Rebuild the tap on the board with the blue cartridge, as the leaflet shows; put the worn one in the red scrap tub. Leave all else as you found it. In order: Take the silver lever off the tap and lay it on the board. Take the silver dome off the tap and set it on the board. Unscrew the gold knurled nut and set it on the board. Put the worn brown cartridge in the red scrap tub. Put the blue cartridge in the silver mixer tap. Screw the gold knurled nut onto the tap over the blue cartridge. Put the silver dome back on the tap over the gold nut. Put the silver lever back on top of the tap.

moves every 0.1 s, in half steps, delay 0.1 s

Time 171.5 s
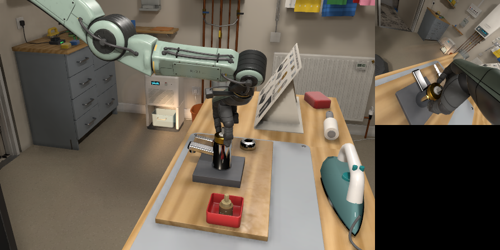C525 R525616482500600500476500597037t519517649i519595650m508553590r487548579e454542469

hold
hold
R500500498500504502500t500501500i500499500
Rt500504500i500495500
R500500500500502500500t500505500
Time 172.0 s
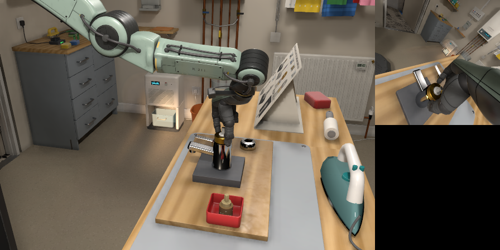C525 R525616482499600500475500597037t519518649i519594650m508553590r487548579e455541469

Ri500495500
Rt500504500i500495500
R500500500500504500500t500504500i500495500
R500500500500522500500t500504500i500495500
R500500500500540500500t501505499i501495499m500500499r500500499
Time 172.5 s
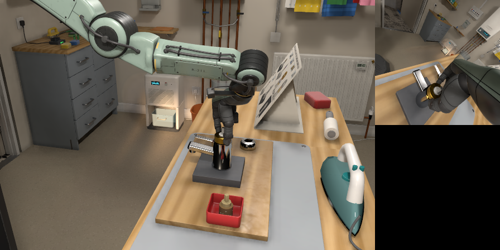C525 R525616482500600500477500597029t519523649i520588650m508553590r487548579e454542469

R498500500500550500500t501511498i501489498m500499496r500500497
R500500500500558500500t502516497i502484497r500500496
R500500500500564498500i502484497m500500496
R498500498500570498500t502517497i502482497m500500496r500500496
R498500498500576500500m500500496
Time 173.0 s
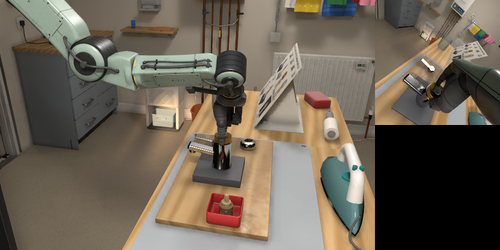C525 R525616482499600500526501597026t519524649i520587650m508552586r487548576e438559470

R500500500500578500500i502482496m500500496r500500497
R500500500500574498500m500500496r500501497
R498502500498572498500
R498502500498570500500m500500496r500501497
R498500498498566500500
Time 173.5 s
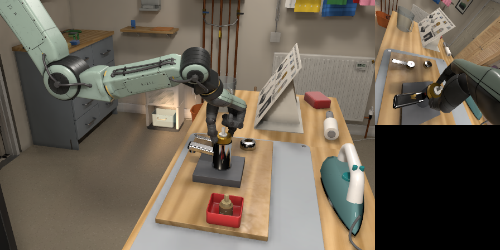C525 R525616482499600500583500555026t519525649i520587650m508552580r487549571e419572476

R498500498498564498500m500501497r500501498
R498502500498562498500
R498500500498560500500
R498500500498560500500t502516497m500501499r500502499
R498502500498562500500
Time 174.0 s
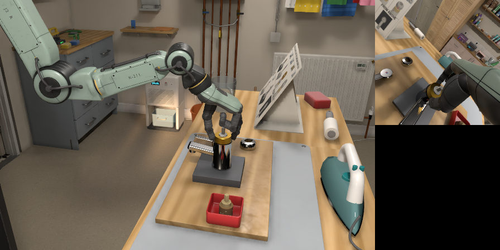C525 R525616482500600501600500497026t519525649i520587650m508553576r487550569e411576482

R498502500498562500500
R498500500498562502500
R498500500498564502500
R498502500498568502500
R498502500498572502500
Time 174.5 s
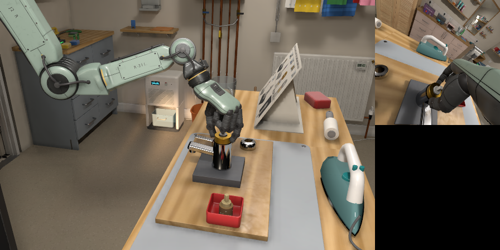C525 R525616482500600501581500441027t520525649i520587650m508554575r487552568e413575488

R498502500498576502500
R498502500498578502500
R500500500498580502500
R500500500498578502500
R500500500498574502500
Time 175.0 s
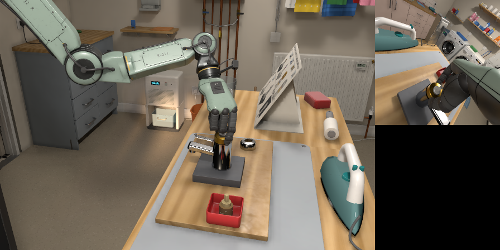C525 R525616482500600500520500402027t520525649i520587650m508554575r487552568e430566495

R500500500500568502500
R500500500500560500500
R500500500500552500500
R500500500500548502500
R500500500500540502500
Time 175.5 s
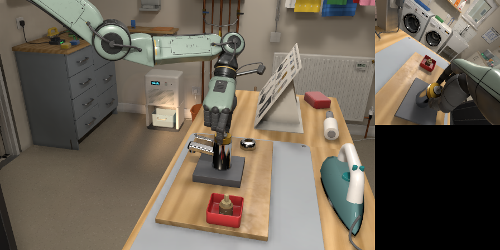C525 R525616482500600500460500409027t520524649i520587650m508554575r487552568e449549498

R500500500500522500500
hold
hold
hold
R500500500500498500500t501511498i501489498
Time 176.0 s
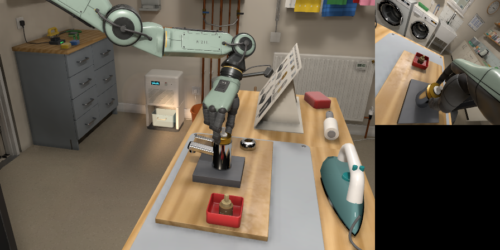C525 R525616482500600499443500418027t520524649i520587650m508554575r487552568e456541497

R500500500500496500500t500503500i500497500
Rt500499500i500501500
R498500500500496500500
R500502500500478500500t500499500i501501500
R500502500500458500500i500501500
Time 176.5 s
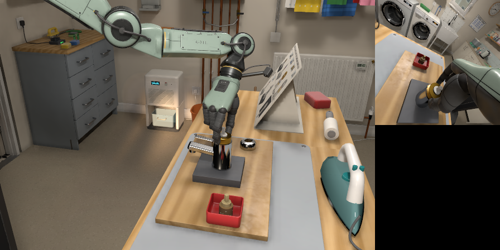C525 R525616482500600500445500416030t520522649i519588650m508554575r487552568e454543497

R498500500500452500500t499497500i500503500
R498498500500444500500t500494500i500506500m500499505r500498504
R500500500500436500500m500498509r500499506
R500502500500430500500t500497500i500503500m500498509r500499506
R500502500500424498500m500500508r500499507
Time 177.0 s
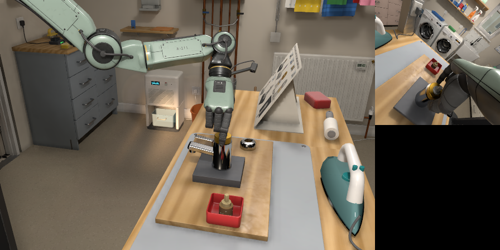C525 R525616482499600500491500400037t520518649i520594650m508553580r487550571e439559497

R498500500500420498500t500501500m500500506
R498500500500420498500r500498505
R500500500500422498500
R500502500500428498500
R500502500502430498500
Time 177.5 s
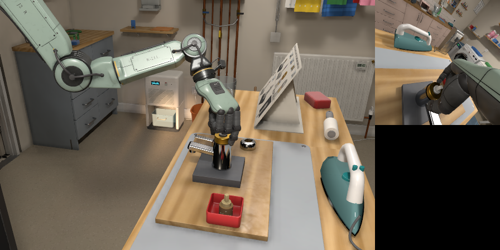C525 R525616482499600499567500426037t520518649i520595650m508552589r487548579e416574490

R500500498502434500500
R500500498502436500500
R502500500502436498500
R500500500502438498500
R500500500502440500500
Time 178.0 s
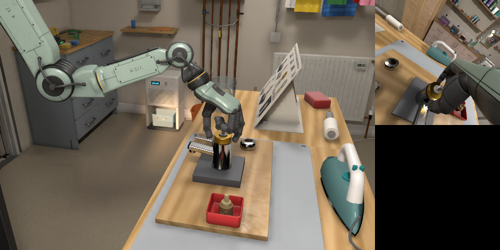C525 R525616482499600499597500474037t520518649i520595650m508552589r487548580e410576485

R502500500502440500500
R502500500504438500500
R502500500504436502500
R502500500502434502500
R502500500502432500500
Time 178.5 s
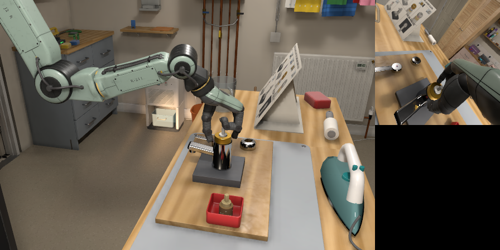C525 R525616482500600499592501539037t520518649i520595650m508552589r487548580e416574478

R500500500502432502500
R500500500502428502500
R500498498502426502500
R500498498502424502500
R502498500502432502500
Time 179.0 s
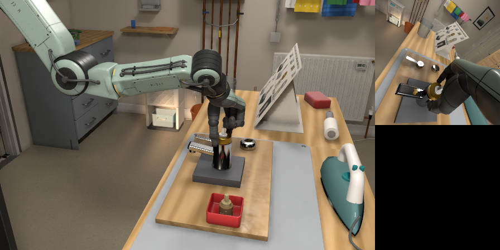C525 R525617482501600499552501585037t520518649i520595650m508552589r487548580e429566472

R502498500502462502500
R498498500500488502500
hold
hold
hold
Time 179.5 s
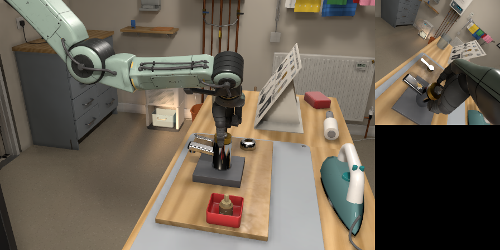C525 R525616482500600500522500598037t520518649i520595650m508552589r487548580e439559470

R502500500500504502500i500499500
Rt500504500i500496500
R500500502500504500500t500505500i500495500
Ri500495500
R500500500t500504500i500495500
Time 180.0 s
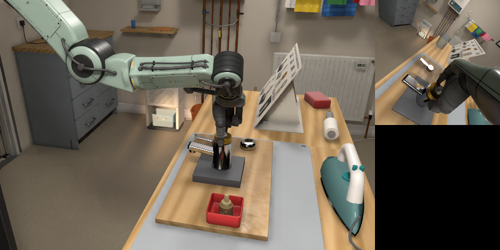C525 R525616482500600500525500597032t520520649i520591650m508552589r487548580e439559470

R502500500500504500500t500504500i500495500
R502500500500532500500t500504500i500499500
R500500500500562500500t500503499i500496499
R496500500500576500500t500510498i501490498m500500497r500501497
R496500500500578498500t502515497i502483497m500500496r500500496
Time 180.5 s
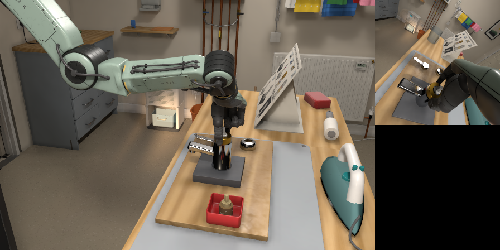C525 R525616482499600500548501588028t519523649i520589650m508552589r487548580e432564472

R498500500500574498500t503516497i502483497
R500500502500572500500t503516497i502482496m500500496r500500497
R498498502500570500500m500500496r500500497
R498498502498566498500m500500496r500500497
R498498502498564498500t503516497m500500496r500500497
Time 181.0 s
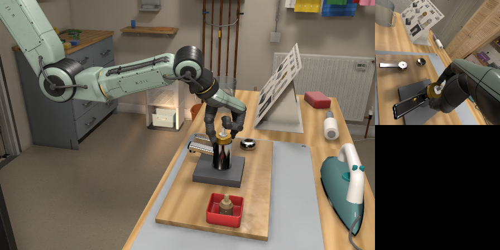C525 R525617482499600501593501536026t519525648i519587650m508552583r487549574e415574478

R498498502498564498500m500500496r500501497
R498498502498560500500
R500498502498538500500m500501497r500501497
hold
hold
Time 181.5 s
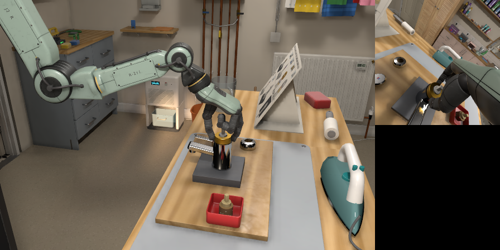C525 R525617482499600500599501484026t519525648i519587650m508552578r487550570e410576484

R500498502500502500500i502483497m500501499r500502498
R500498502500508500500t503524494i504476494
R500498502500520500500t504528493i505472492
R500498502500530500500t504529493i505470492
R500498502500536500500
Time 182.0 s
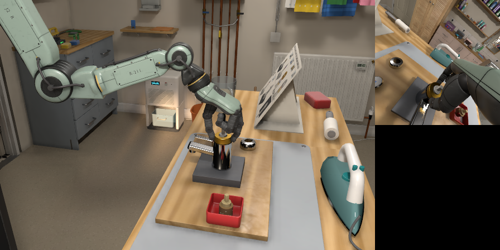C525 R525617482499600500597501475026t519525648i520587650m508554576r487552567e410576485

R500498502500536500500
R500498502498526500500
R500498502498516500500
R500498502500514500500
R500498502500514500500
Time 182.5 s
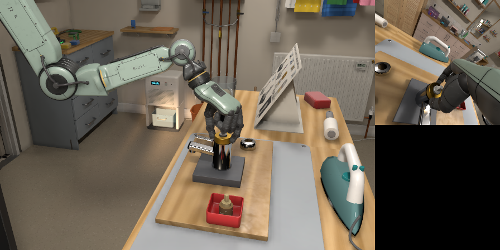C525 R525617482500600500586500450026t518525649i520586650m508554576r487552567e412575487

R500498502500512500500t506530492
R500498502500514500500
R500498502500522500500
R500498502500532500500
R500498502500536500500
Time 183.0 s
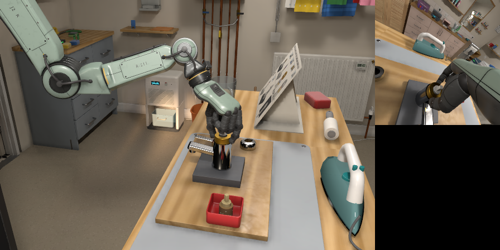C525 R525617482500600500578500438026t519525648i520586650m508554576r487552567e414575489

R500498504498538500500
R502498502498538502500
R502498502500538502500
R500498502500538500500
R500498502500538500500
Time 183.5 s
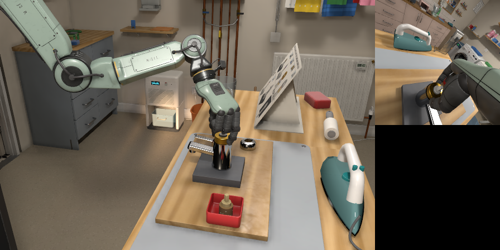C525 R525617482500600500552500415026t517525648i521586650m508554576r487552567e421571492

R500498500500538502500t509529492
R500498500500538502500
R498498500500538500500
R498498500500538500500
R498498500500538502500t512530492i502471491
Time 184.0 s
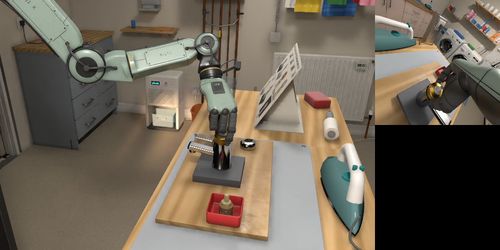C525 R525617482500600500520500402026t516525648i522586650m508554576r487552567e430566495

R498498500500538502500
R498498500500540502500
R498498500500538502500t516530492
R502498500500530500500
R506498500500520500500
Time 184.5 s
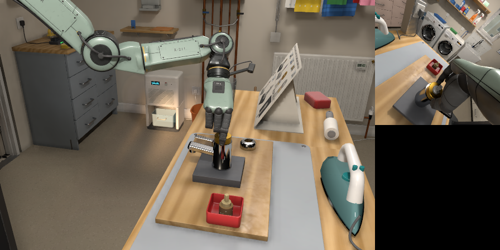C525 R524617482499600499486499401025t514526648i520586650m508554576r487552567e440558497

R506496500502516500500t517530492i503473492
R500500500500498500500
hold
hold
hold
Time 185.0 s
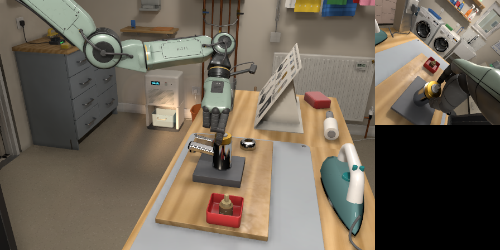C525 R523617482499600499481499402024t519526648i520585649m508554576r487552567e441557497

hold
R510500497500516498500
R510500497502532496500
R512500495502538496500
R512500495500538498500
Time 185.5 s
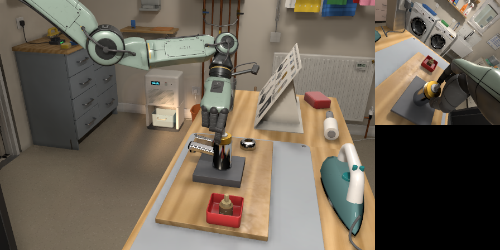C525 R523617483500600500470500405023t517527648i520584649m508554576r487552567e444554498

R512500495500538500500
R512500495500536498500t506527493i504473492
R511500491500524498500
hold
Rt511527493i504477493
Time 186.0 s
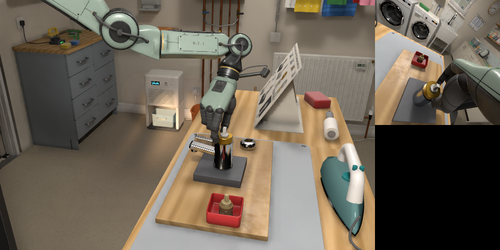C525 R523617483500600500443500418020t511528647i520581649m508554576r487552567e454543498

hold
R509498491t510520496i503483495
R515496491500498498500t503507499i501494499
R521496489500496498500t499500500i499500500
R521496491t500499500i500499500
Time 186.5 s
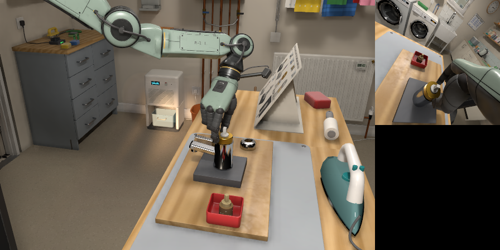C525 R523617483500600500443500418021t510528647i520582649m508554576r487552567e455542497

R516496493502494498500i500499499
R510500495502478500500t503501500
R506500498500462500500t504499500i501500499
R502498500500454498500t507496500i500505500m500499504r500499503
R500500500500448498500t511493501i500509501m500500507r500499506
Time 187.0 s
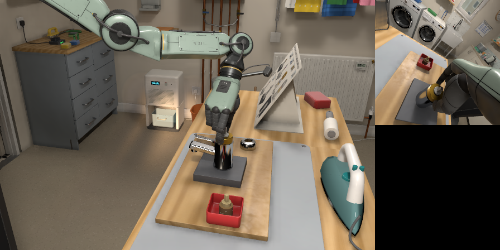C525 R526616482500600500456500410028t508523647i520586649m508554576r487552567e452546497

R500502500498440498500t512493501i500510501m500500507r500499507
R500502500498432498500t507497501i500505500m500500507r500499507
R498502500500424500500t502500501i500501500m500499506r500499506
R498500500500428500500i500498500m500499505r500498505
R498500498500458498500t499501500m500499503
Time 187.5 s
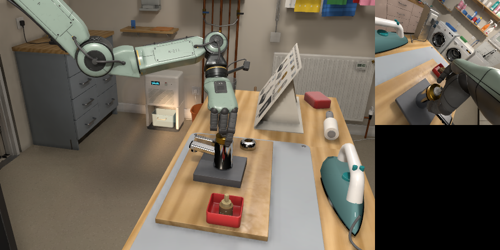C525 R526616482500600500522500403038t520517649i520596650m508553587r487550577e429566494

R500502498500486498500i500499500m500500502
hold
hold
hold
hold
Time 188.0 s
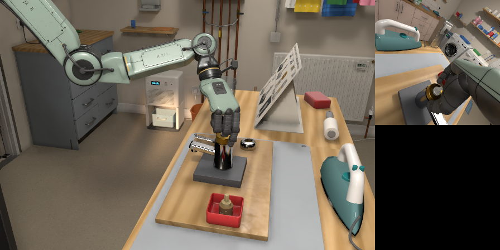C525 R526617482500600500534500406037t520517649i520594650m508553589r487548579e427568494

R498498500
hold
hold
hold
R500500502500502500500t500503500i500496500
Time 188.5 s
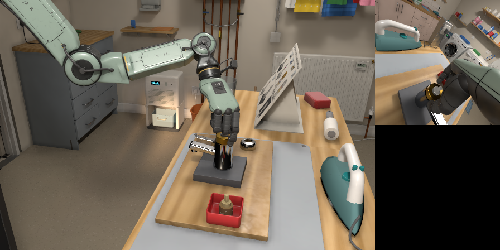C525 R526616482501600500534500406037t520517649i520594650m508553589r487548579e427568494

R502498502500504500500t500505500i500495500
Ri500495500
R502500500t500504500i500495500
R502502500t500499500i500495500
R502500500i500495500
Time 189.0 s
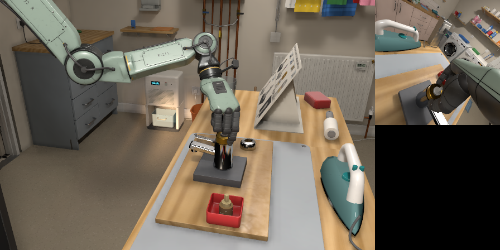C525 R527616482501600500532500405031t519521649i520589650m508553589r487548579e428567494

R502500500t501500500i500499500
Rt501512499i501490498m500500498r500500499
Rt502523496i503480495m500499496r500500497
Rt502531493i504472492r500500496
Rt502529493m500500496
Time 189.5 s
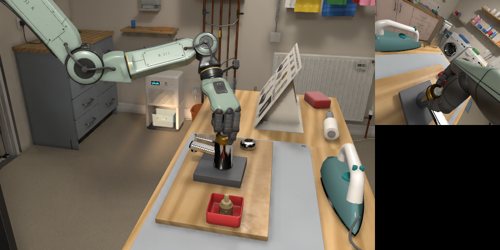C525 R527616482500600500532500405028t520522649i520585650m508552588r487548578e428567494

R500500500500504500500t502530493i504471492m500500496r500500497
R498500500500516500500m500500496r500500497
R498500500500528500500m500500496r500500497
R498500500500534502500m500500496r500501497
R498500500500534502500t505529493m500500496r500501497
